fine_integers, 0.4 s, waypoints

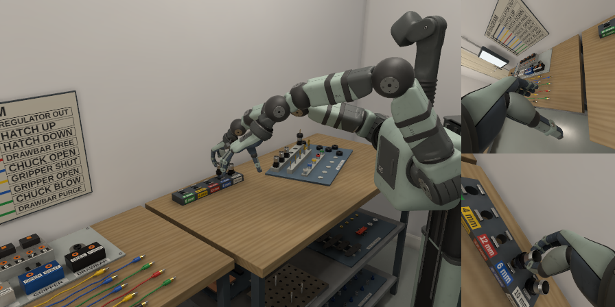R 654 -465 956, -1 0 -100, 83 -56 -1, 17, tips 14 24 104, 20 54 105, 5 54 105, -8 36 47. L 570 72 1155, 0 0 -100, -100 0 0, 81, tips 13 10 103, 18 -89 104, 3 -89 105, -11 -90 102. Base. Camera 594 1081 1579, 1 -94 -35, -100 0 -3
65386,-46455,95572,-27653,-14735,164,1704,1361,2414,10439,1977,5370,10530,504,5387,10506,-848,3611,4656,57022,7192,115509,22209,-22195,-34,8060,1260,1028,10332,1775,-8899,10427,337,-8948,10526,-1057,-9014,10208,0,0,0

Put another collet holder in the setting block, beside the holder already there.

65426,-46450,94147,-27458,-15098,165,198,1496,4270,9825,1779,4330,10218,483,4510,10202,-846,3594,4682,57009,7188,115515,22209,-22195,-12,8060,1259,1027,10332,1776,-8899,10427,337,-8948,10526,-1057,-9014,10208,-5,0,0
